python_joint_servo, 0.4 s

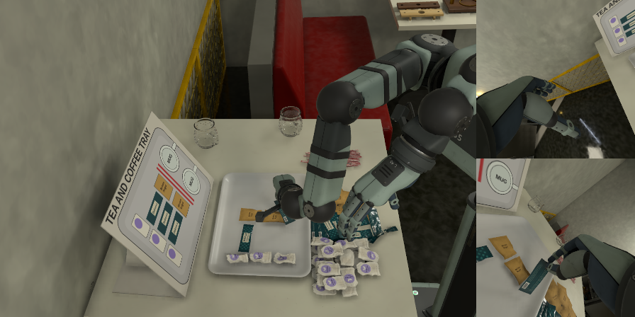R joints 101 -13 15 83 74 -34 90, 428 -277 112, -12 -31 -94, -28 -90 33, 0, tips 11 32 103, 14 46 105, 5 38 53, -9 36 47. L joints 163 21 48 113 52 -20 -3, 471 117 457, 0 0 -100, -100 0 0, 81, tips 13 10 103, 18 -89 104, 3 -89 105, -11 -90 102. Torso joints 839. Base. Camera 842 529 1065, -27 -70 -66, -91 42 -7
right.servo_j([1.762, -0.225, 0.266, 1.448, 1.291, -0.593, 1.564])
right.gripper.move(0.000)
right.move_thumb(0.011, 0.032, 0.103)
right.move_index(0.014, 0.046, 0.105)
right.move_middle(0.005, 0.038, 0.053)
right.move_ring(-0.009, 0.036, 0.047)
left.servo_j([2.842, 0.368, 0.837, 1.981, 0.915, -0.353, -0.057])
left.gripper.move(0.081)
left.move_thumb(0.013, 0.010, 0.103)
left.move_index(0.018, -0.089, 0.104)
left.move_middle(0.003, -0.089, 0.105)
left.move_ring(-0.011, -0.090, 0.102)
torso.move(0.839)
base.move(0.000, 0.000, 0.000)

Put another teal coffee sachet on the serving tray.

right.servo_j([1.672, -0.289, 0.134, 1.267, 1.308, -0.767, 1.523])
right.move_thumb(0.013, 0.040, 0.101)
right.move_index(0.015, 0.038, 0.102)
left.servo_j([2.843, 0.368, 0.838, 1.983, 0.915, -0.353, -0.056])
